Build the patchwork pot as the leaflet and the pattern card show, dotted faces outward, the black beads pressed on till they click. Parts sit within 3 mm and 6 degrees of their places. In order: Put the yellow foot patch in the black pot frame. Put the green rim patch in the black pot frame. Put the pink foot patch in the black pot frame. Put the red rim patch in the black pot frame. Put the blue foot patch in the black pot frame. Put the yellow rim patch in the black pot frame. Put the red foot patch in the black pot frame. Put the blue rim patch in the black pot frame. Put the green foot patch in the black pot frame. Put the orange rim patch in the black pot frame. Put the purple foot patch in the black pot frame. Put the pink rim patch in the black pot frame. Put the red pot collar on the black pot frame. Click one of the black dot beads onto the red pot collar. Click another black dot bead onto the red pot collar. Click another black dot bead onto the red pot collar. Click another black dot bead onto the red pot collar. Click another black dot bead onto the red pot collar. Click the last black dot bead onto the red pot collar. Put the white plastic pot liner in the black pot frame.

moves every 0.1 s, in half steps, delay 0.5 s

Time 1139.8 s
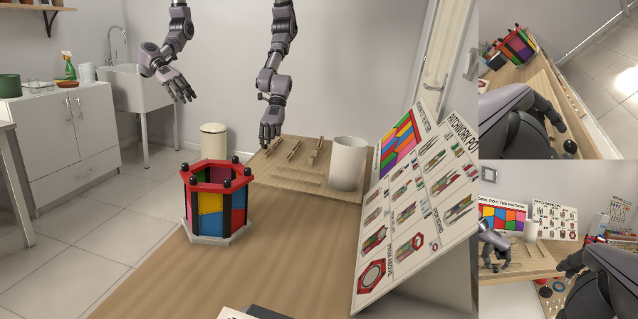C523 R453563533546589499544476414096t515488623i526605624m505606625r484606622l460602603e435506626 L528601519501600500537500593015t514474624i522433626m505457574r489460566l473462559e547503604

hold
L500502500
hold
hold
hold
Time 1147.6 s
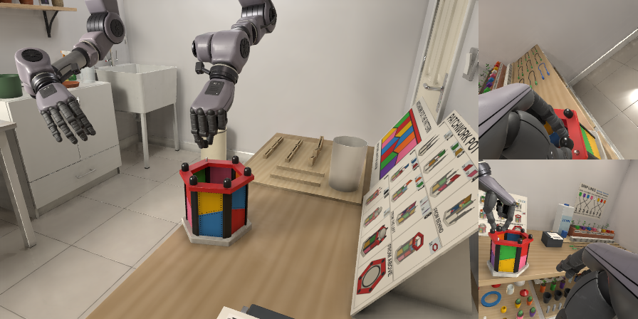C523 R410563428546589499544476413096t515488623i526605624m505606625r484606622l460602603e392506522 L484563414501600501539499592004t515468624i521443626m505455563r488458556l472460551e516496511

L500500500500486500500
L500502500500480500500
L500502500500474500500
L500502500500468500500
L500502498500464500500
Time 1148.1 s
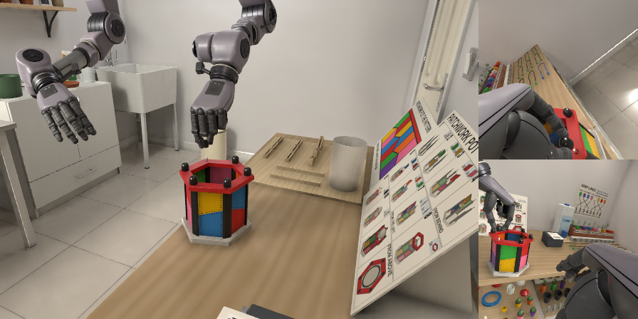C523 R410563428546589499544476413096t515488623i526605624m505606625r484606622l460602603e392506522 L484563414501600501538499592004t515468624i521443626m505455563r488458556l472460551e516496512

L502502498500464500500
L502502500500464500500
L502504500500464500500
L500504500500464500500
L502502498500466500500
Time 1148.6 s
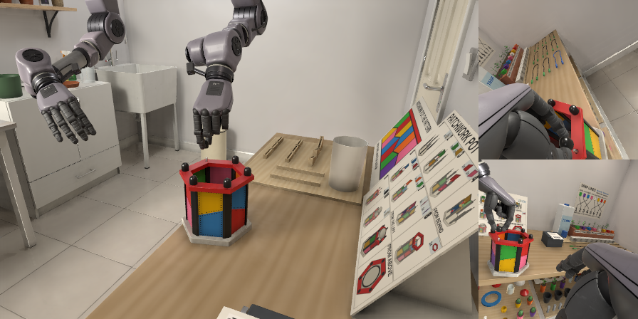C523 R410563428546589499544476413096t515488623i526605624m505606625r484606622l460602603e392506522 L484563414500600501515499599004t515468624i521443626m505455563r488458556l472460551e509497514

L502502500500464500500
L502502500500468498500
L500502500500472500500
L500502500500478500500
L500502500500484500500
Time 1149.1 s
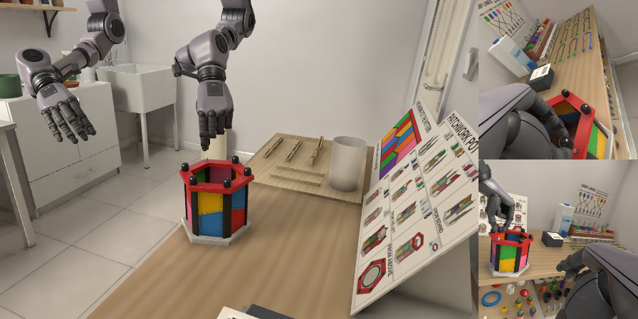C523 R410563428546589499544476413096t515488623i526605624m505606625r484606622l460602603e392506522 L485564414499600501481499598004t515468624i521443626m505455563r488458556l472460551e499498515

L500502500500492500500
hold
hold
hold
L500500500
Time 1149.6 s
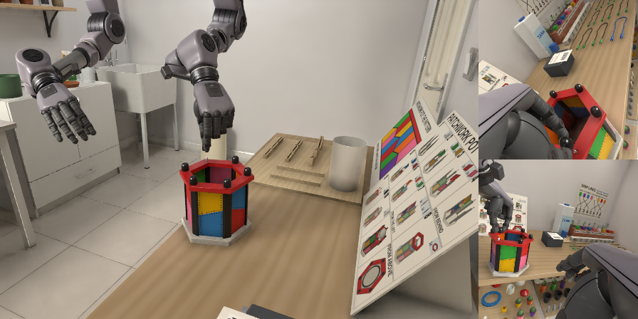C523 R410563428546589499544476413096t515488623i526605624m505606625r484606622l460602603e392506522 L485564414498600501456499590004t515468624i521443626m505455563r488458556l472460551e493499514

L500504502
L502506502
L502506502
L500506500
L500506500
L500504500
L500504500
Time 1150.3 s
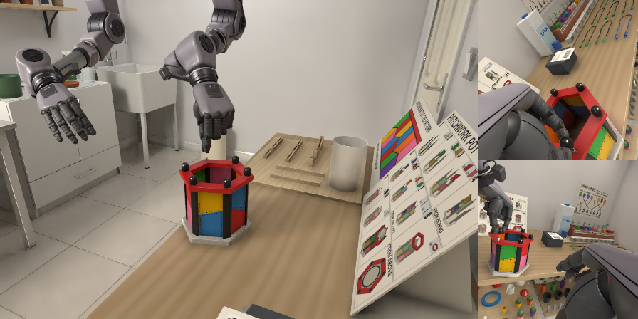C523 R410563428546589499544476413096t515488623i526605624m505606625r484606622l460602603e392506522 L485565414499600501454499589004t515468624i521443626m505455563r488458556l472460551e492500514

L500504500
L500504500
L500506500
L498506500
hold
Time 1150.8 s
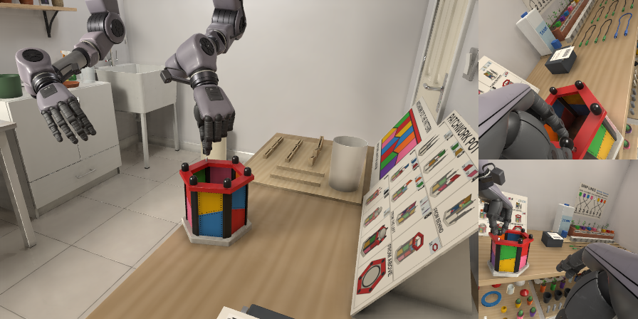C523 R410563428546589499544476413096t515488623i526605624m505606625r484606622l460602603e392506522 L485567414499600501454499589004t515468624i521443626m505455563r488458556l472460551e492500513

hold
hold
hold
Lt502491498i499507498
hold
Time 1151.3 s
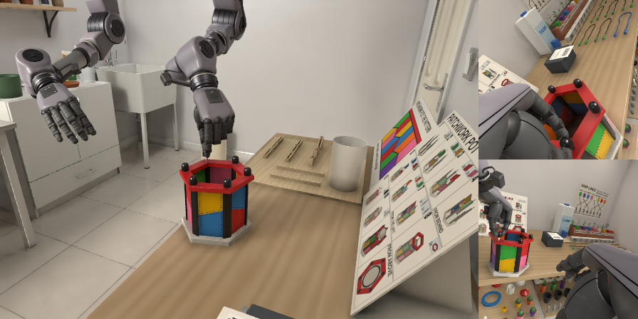C523 R410563428546589499544476413096t515488623i526605624m505606625r484606622l460602603e392506522 L485568414499600501454499589004t515468624i521443626m505455563r488458556l472460551e492500513

hold
hold
hold
L500500502
hold
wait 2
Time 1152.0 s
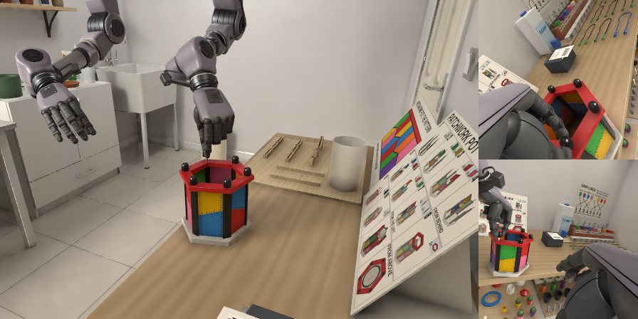C523 R410563428546589499544476413096t515488623i526605624m505606625r484606622l460602603e392506522 L485568414499600501454499589003t515467624i521442626m505455563r488458556l472460551e492500513

hold
L502500502
hold
L500502500
hold
L500502498
L500504500
L500504500
L500504500500498500500
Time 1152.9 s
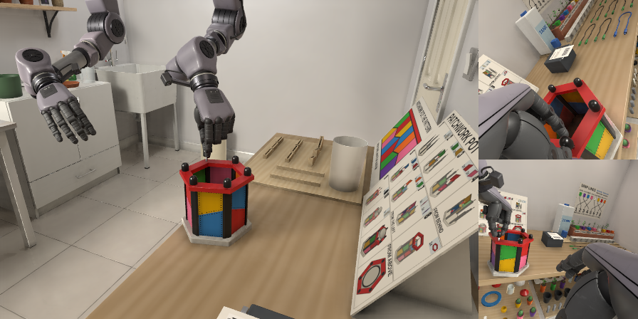C523 R410563428546589499544476413096t515488623i526605624m505606625r484606622l460602603e392506522 L485568415499600501454499589003t515467624i521442626m505455563r488458556l472460551e492500514

hold
L500502500
L500502500
hold
L500502498
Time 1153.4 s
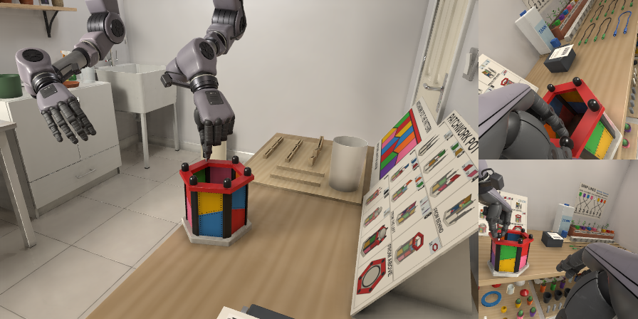C523 R410563428546589499544476413096t515488623i526605624m505606625r484606622l460602603e392506522 L485569415499600501454499589003t515467624i521442626m505455563r488458556l472460551e492500513

L500504500
hold
L500502500
L500502500
L500504500
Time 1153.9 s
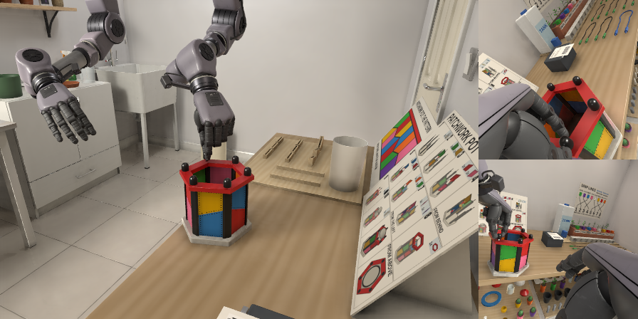C523 R410563428546589499544476413096t515488623i526605624m505606625r484606622l460602603e392506522 L485569415499600501453499588003t515467624i521442626m505455563r488458556l472460551e492500513

L502504500
L502502500
L500502502
L500504500
L500504500
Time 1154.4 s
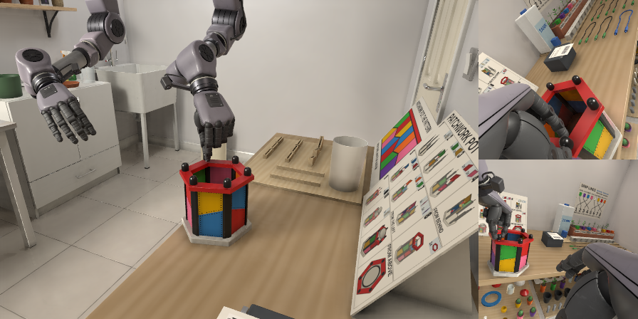C523 R410563428546589499544476413096t515488623i526605624m505606625r484606622l460602603e392506522 L485570415499600501453499588003t515467624i521442626m505455563r488458556l472460551e493500513

L500504500
hold
hold
L500500500
hold
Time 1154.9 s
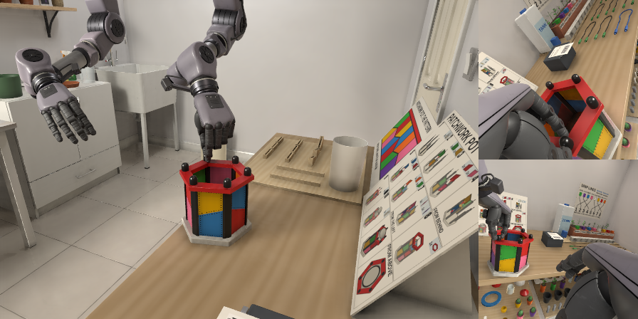C523 R410563428546589499544476413096t515488623i526605624m505606625r484606622l460602603e392506522 L485571415499600501453499588003t515467624i521443626m505455563r488458556l472460551e493500512

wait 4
L502500502
hold
hold
L500498500
hold
L500498500
hold
hold
L500496500
hold
L500500500
hold
hold
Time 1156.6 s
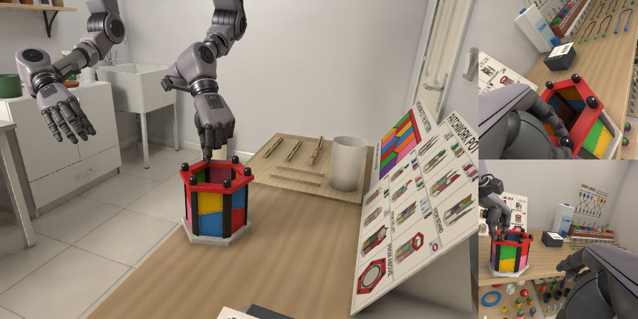C523 R410563428546589499544476413096t515488623i526605624m505606625r484606622l460602603e392506522 L485571415499600501453499588003t515467624i521442626m505455563r488458556l472460551e493500513

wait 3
Lt501493498
Lt501497499i500504499
Lt500501500i500499500
hold
Li500499500
Lt500501500i500499500
Lt500502500i500498500
Lt501506500i501494500m500500502r500501501l500501501
Lt501507500i501492499m500501505r500501505l500501504
Lt500505500m500500506r500501505l501502505
Lt499501500m500500506r500501506l500502505
Lt500499500i500499500m500500505r500501505l500501504
Li500501500m500501504l500500503
Lt500499500i500501500r500500502
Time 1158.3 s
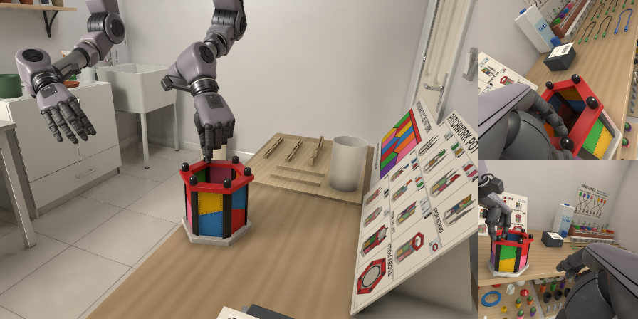C523 R410563428546589499544476413096t515488623i526605624m505606625r484606622l460602603e392506522 L485571415499600501453499588011t515472625i522437626m505456565r488458557l472461552e493500513

Lr500500501
Lm500500501r500500501
hold
hold
L500488500
L500474500
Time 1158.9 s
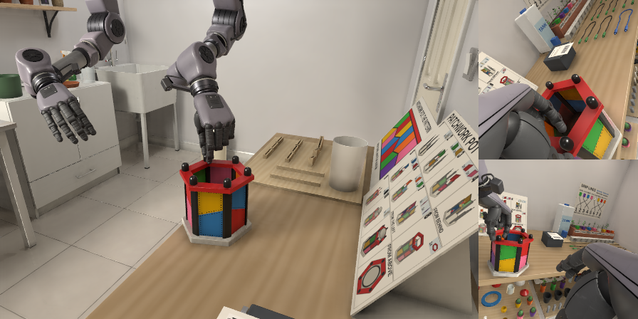C523 R410563428546589499544476413096t515488623i526605624m505606625r484606622l460602603e392506522 L485571415499600501453499588014t515474625i522433626m505457574r489460566l473462559e493500513

L500468500
L502470500
L502480500
hold
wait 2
L498492500500506500500t500503500i500497500
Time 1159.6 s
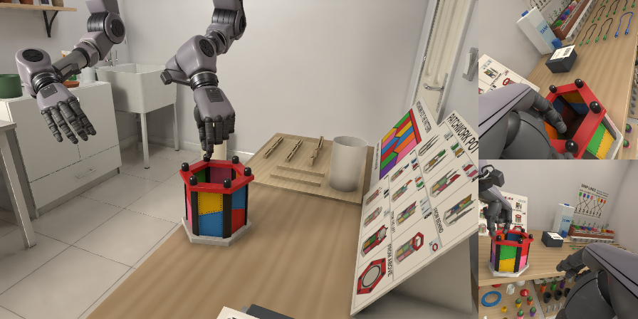C523 R410563428546589499544476413096t515488623i526605624m505606625r484606622l460602603e392506522 L485565415498600500453499588014t515474625i522433626m505457574r489460566l473462559e492499514

L498484498500514500500t500507500i501493500
L503482488500520500500t500510500i501490500
L508482477500526500500t500511500i501489500
L511486467500532500500t500511500i501489500
L515494461500534498500t500511500i501489500
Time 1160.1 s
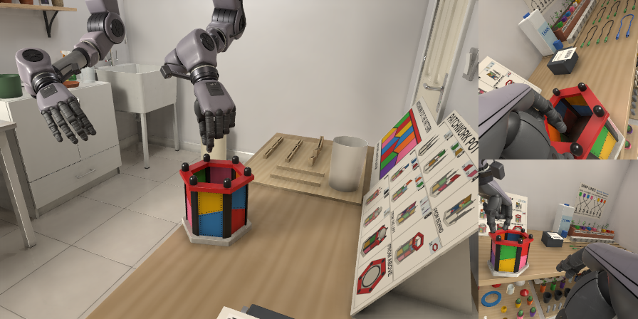C523 R410563428546589499544476413096t515488623i526605624m505606625r484606622l460602603e392506522 L485563415499600501455499589015t515475625i522432626m505457574r489460566l473462559e492499515

L515496459498534498500t500511500i501489500
L513496459498536500500t500512500i501490500
L513498463500532500500t500512500i501490500
L511498467500528500500t500511499i501490500
L508498475500522500500t500510498i501490499
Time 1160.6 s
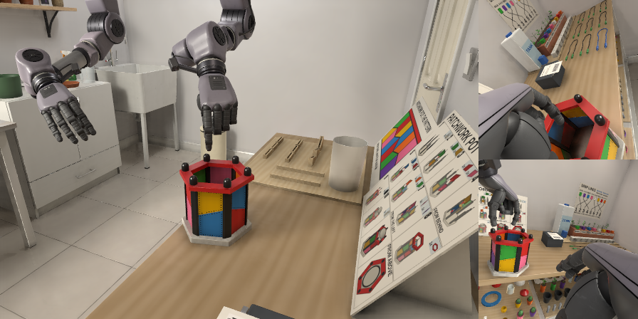C523 R410563428547589499544476413096t515488623i526605624m505606625r484606622l460602603e392506522 L487560408500600501479499598039t515490625i524416626m505457574r489460566l473462559e502500510

L506498481500516500500i501493499
hold
hold
hold
L500500500
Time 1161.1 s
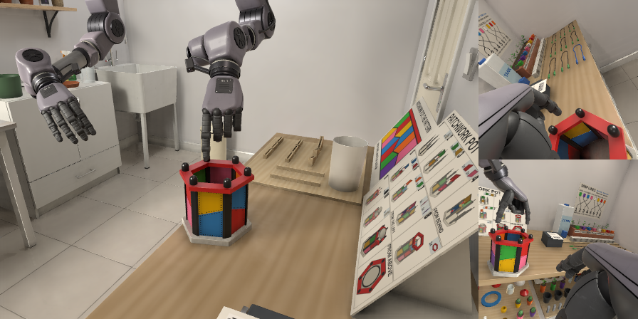C523 R410563428546589499544476413096t515488623i526605624m505606625r484606622l460602603e392506522 L491559399500600500508499600066t515508624i526398626m505457574r489460566l473462559e516500500

hold
hold
hold
B497502500
B491507500
B483513500
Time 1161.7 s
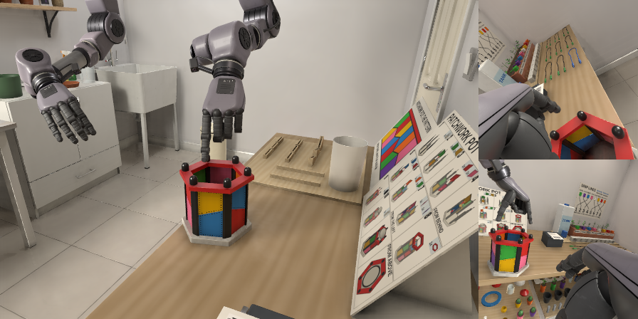C523 R410563428546589499544476413096t515488623i526605624m505606625r484606622l460602603e392506522 L491559397500600500511500599070t515512623i526396625m505457574r489460566l473462559e517499498

B475519500
B467524500
B462528499
B457533499
B453536500
B449538500
B446540499
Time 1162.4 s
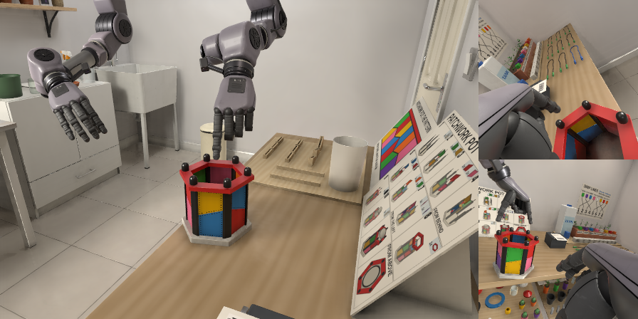C523 R419563434547589499544476413096t515488623i526605624m505606625r484606622l460602603e404506529 L500559403500600500511499599070t515512623i526396625m505457574r489460566l473462559e528499505

B446540499
B446540500
B448539500
B450538499
B454535499
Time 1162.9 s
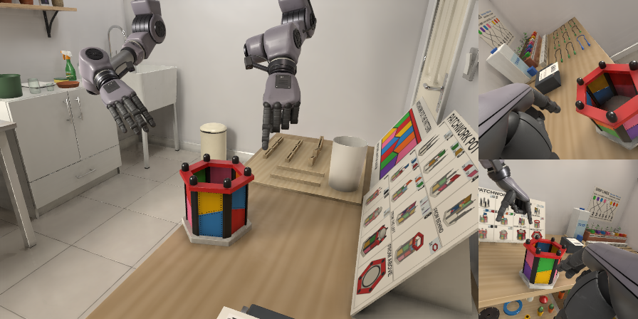C523 R446563450547589499543476413096t515488623i526605624m505606625r484606622l460602603e432506546 L527559419500600501511499599070t515512623i526396625m505457574r489460566l473462559e557499522

B458531500
B463527500
B470523500
B476518500
B484512500
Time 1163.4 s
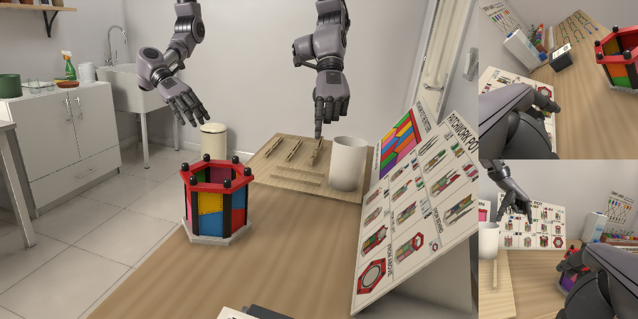C523 R477563468547589498543476413096t515488623i526605624m505606625r484606622l460602603e463506564 L558559437500600500511499599070t515512623i526396625m505457574r489460566l473462559e587499540

B492506499
hold
hold
hold
hold
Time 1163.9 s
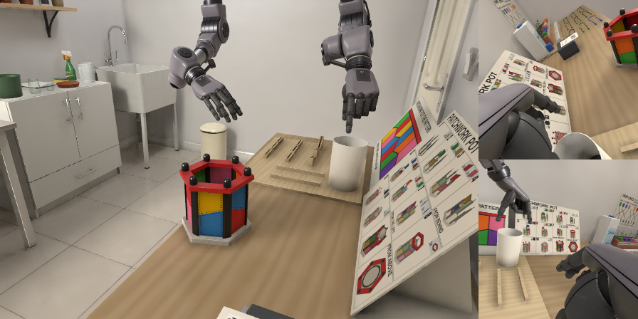C523 R495563479547588498543476413096t515488623i526605624m505606625r484606622l460602603e478506573 L576559448500600500511499599070t515512623i526396625m505457574r489460566l473462559e602499549

hold
hold
hold
hold
hold
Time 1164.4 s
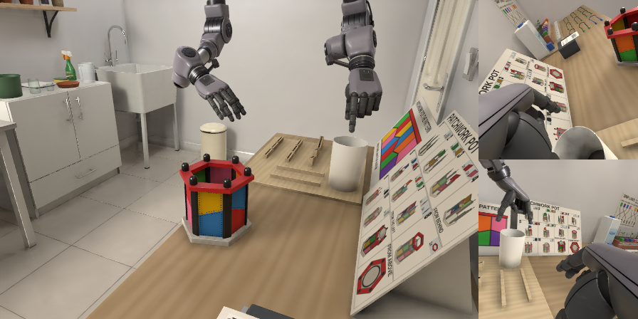C523 R497563480546589498543476413096t515488623i526605624m505606625r484606622l460602603e480506574 L578559449500600500512500599070t515512623i526396625m505457574r489460566l473462559e604499550

Lm500500501
Lm500498515
Lm500483537
Lm500451547
Li500498499m500442533
Lm500460512
Lm500479500
Lm500492500
hold
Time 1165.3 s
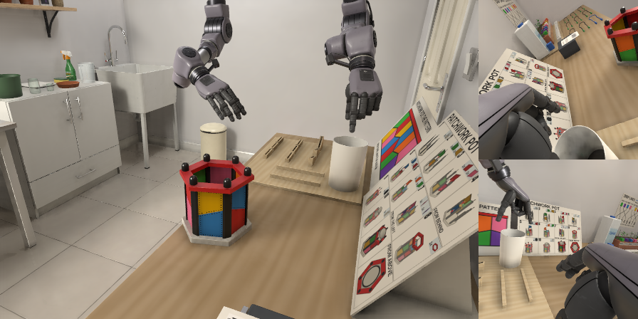C523 R497563480546589498543476413096t515488623i526605624m505606625r484606622l460602603e480506574 L578559449500600500512500599074t515512623i526396625m505449602r489460566l473462559e605499550

hold
hold
hold
hold
hold
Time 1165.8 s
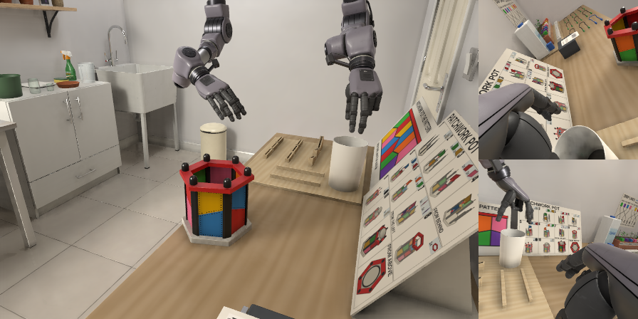C523 R497563480546589498543476413096t515488623i526605624m505606625r484606622l460602603e480506574 L578559449500600500512500599096t515512623i526398626m505394625r489460566l473462559e605499550

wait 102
L500502500
L500506500
L502510500
L502512498
L502510498
L500510498
L500512500
L502512500
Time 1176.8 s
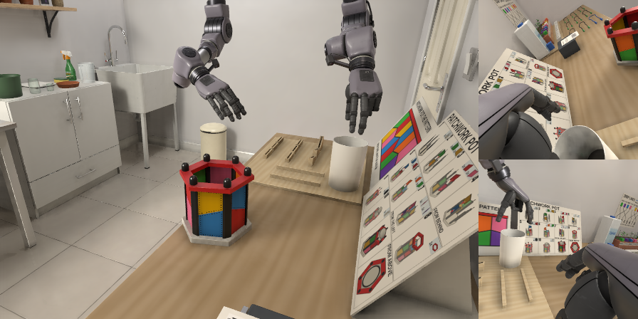C523 R497563480546589498543476413096t515488623i526605624m505606625r484606622l460602603e480506574 L578559449500600500512500599096t515512623i526396625m505394626r489460566l473462559e604500550

L502510498
L502510498
L500510500
L500510500
L500512500
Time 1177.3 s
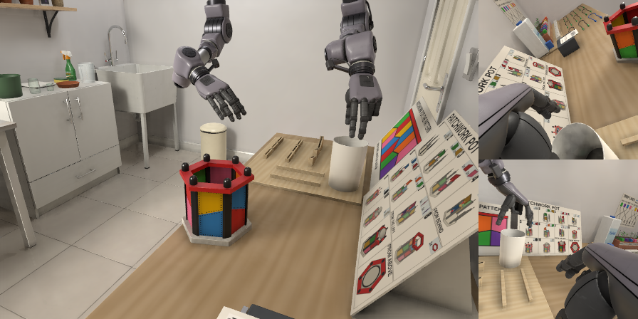C523 R497563480546589498543476413096t515488623i526605624m505606625r484606622l460602603e480506574 L578563448500600501512499599096t515512623i526396625m505394626r489460566l473462559e604500549

L500510500
L500506500
L500506500
L500508500
L500508500
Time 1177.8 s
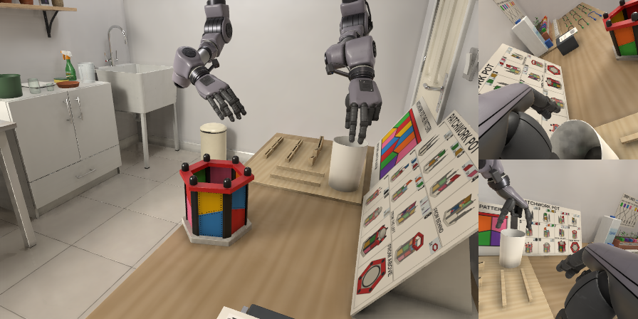C523 R497563480546589498543476413096t515488623i526605624m505606625r484606622l460602603e480506574 L578565448500600500512500599096t515512623i526396625m505394626r489460566l473462559e603500549

L500506500
L500506502
L500506502
L500506500
L500506500
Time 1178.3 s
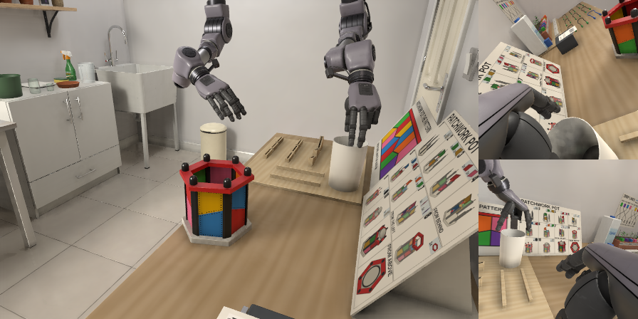C523 R497563480546589498543476413096t515488623i526605624m505606625r484606622l460602603e480506574 L578568448500600500512500599096t515512623i526396625m505394626r489460566l473462559e602501548

L500506500
L500506500
L500506500
L500506500
L500506500
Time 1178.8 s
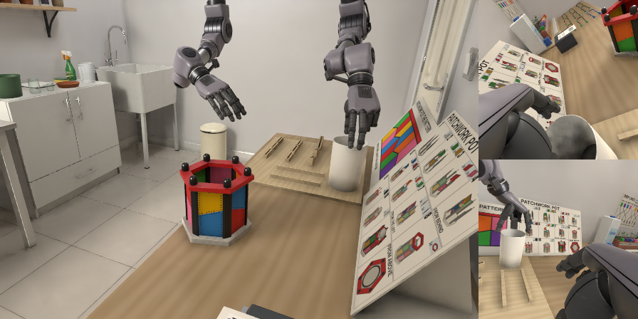C523 R497563480546589498543476413096t515488623i526605624m505606625r484606622l460602603e480506574 L578570448500600500512500599096t515512623i526396625m505394626r489460566l473462559e601501548

L500504500
L500504500
L500506500
hold
hold
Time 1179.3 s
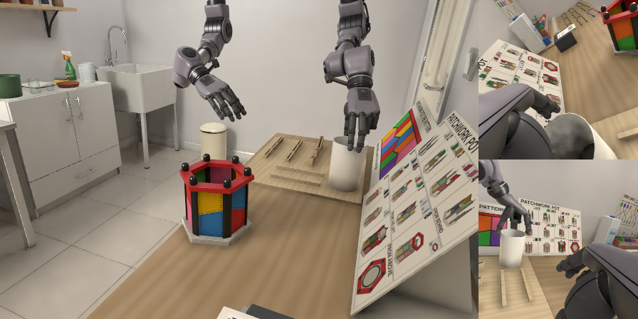C523 R497563480546589498543476413096t515488623i526605624m505606625r484606622l460602603e480506574 L578571448500600501512499599096t515512623i526396625m505394626r489460566l473462559e601501548

hold
hold
hold
L498500498
hold
